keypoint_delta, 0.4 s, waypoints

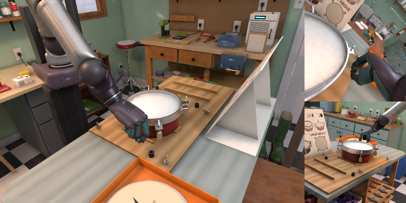R -68 408 488, 0 100 0, 89 0 -45, 9, tips 15 35 124, 24 59 125, 6 59 125, -9 40 59, -21 40 53. Base. Camera 469, -2 50 87, 100 5 0

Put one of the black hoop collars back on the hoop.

R490422514509500495492500504t501509497i499494498m500497499r500501499l500501499 B500500500
